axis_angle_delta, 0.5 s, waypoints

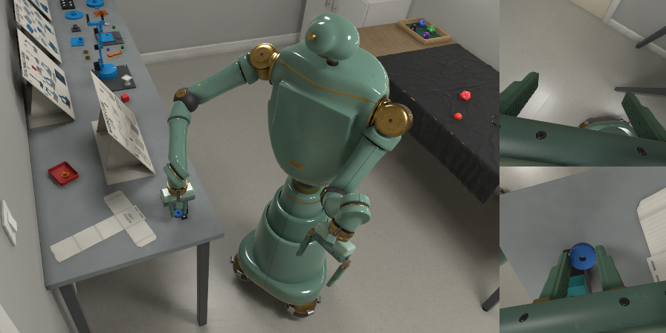R 493 -264 71, 1 0 -100, 86 -51 1, 33. L 504 272 263, 46 -12 -88, -25 -97 0, 110. Base. Camera 1190 431 1280, -61 -37 -70, -58 81 9

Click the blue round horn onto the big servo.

right position: -4.5 -3.0 4.1; rotation: 0.06 1.00 0.03 0.5; gripper: 0.0
left position: 0.0 0.0 0.0
base: 0.0 0.0 0.0
